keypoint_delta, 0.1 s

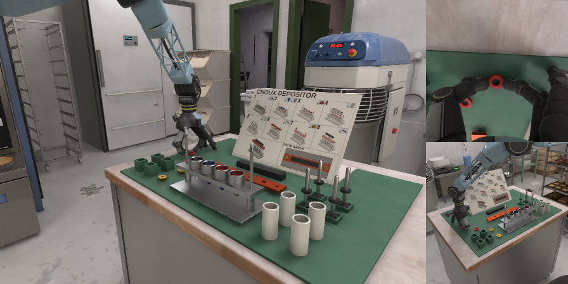R -99 359 1068, 1 100 1, 72 -2 70, 25, tips 0 -27 158, 30 108 169, 0 21 160, -30 109 169. Camera 1277, -1 28 96, 100 2 0

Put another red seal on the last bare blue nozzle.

R500465497508500508487501488t500508496i500492505m500487494r500494504
